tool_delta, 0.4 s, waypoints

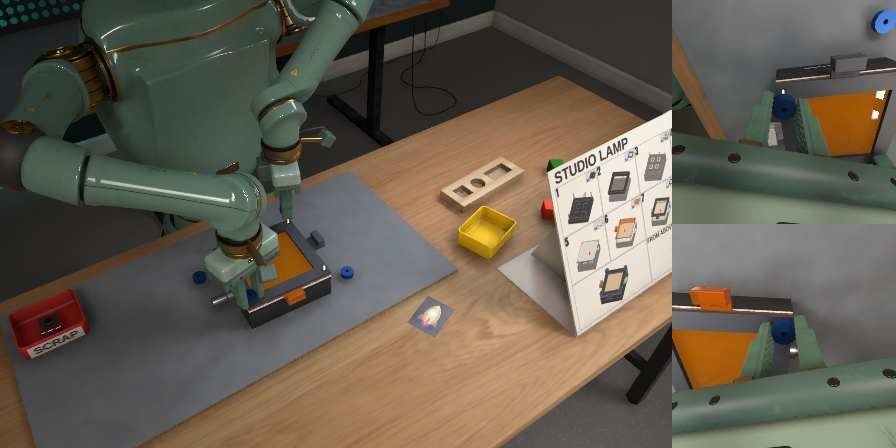R -147 742 613, 0 100 0, -68 0 -73, 23. L -97 717 807, 0 100 0, 19 0 -98, 24. Base. Camera 828, 0 69 73, 100 1 0

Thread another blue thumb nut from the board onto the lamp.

R501500501500500500477 L500499518500500500491
